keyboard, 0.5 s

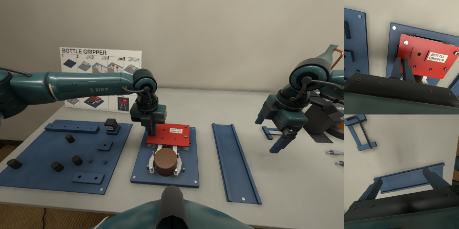R 311 345 287, 0 100 0, -9 0 -100, 110. L -77 392 335, 0 100 0, 99 0 -12, 8. Base. Head 0 42. Camera 1282, 0 67 74, 100 0 0

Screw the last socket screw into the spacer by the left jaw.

L> z15
